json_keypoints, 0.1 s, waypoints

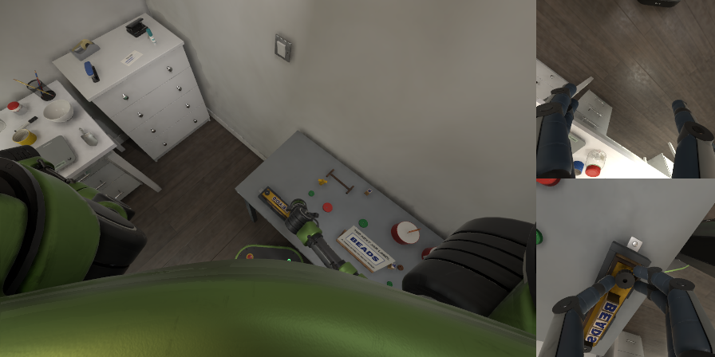R 313 -99 68, -2 -1 -100, -99 12 2, 24, tips 0 -23 145, 12 19 146, -12 18 146. L 251 741 262, 0 0 -100, -100 0 0, 126, tips 0 75 145, 12 -74 147, -12 -74 147. Base. Camera 90 6 1029, 39 3 -92, 8 -100 0
{"right": {"points": [316.3, -98.1, 187.9, 335.1, -101.7, 67.4, 291.6, -96.4, 68.4], "thumb": [0.0, -22.7, 145.2], "index": [11.5, 18.7, 146.3], "middle": [-11.5, 17.9, 146.2]}, "left": {"points": [250.9, 741.3, 382.3, 177.6, 741.0, 262.4, 323.7, 741.0, 262.2], "thumb": [0.0, 75.2, 145.4], "index": [11.5, -74.1, 146.5], "middle": [-11.5, -74.1, 146.5]}, "base": [0.0, 0.0, 0.000]}

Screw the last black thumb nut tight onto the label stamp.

{"right": {"points": [315.6, -99.2, 187.4, 335.8, -94.6, 67.3, 293.9, -104.9, 67.5], "thumb": [0.0, -22.4, 145.1], "index": [11.5, 16.9, 146.0], "middle": [-11.5, 17.2, 146.3]}, "left": {"points": [250.9, 741.0, 382.5, 177.8, 740.9, 262.5, 323.9, 740.9, 262.4]}, "base": [0.0, -0.2, 0.001]}
